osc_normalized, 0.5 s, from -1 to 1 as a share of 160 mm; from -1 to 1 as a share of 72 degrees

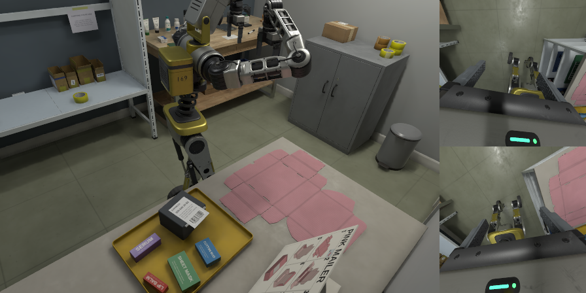R 315 -139 1229, 0 0 -100, 0 -100 0, 110. L 344 216 1211, 0 0 -100, 0 -100 0, 110. Base. Camera -422 -1143 1684, 36 69 -62, 90 -43 4

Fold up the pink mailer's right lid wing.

[0.000, 0.000, 0.000, 0.000, 0.000, 0.000, -1.00, 0.000, 0.000, 0.000, 0.000, 0.000, 0.000, -1.00, 0.024, 0.000, -0.040]
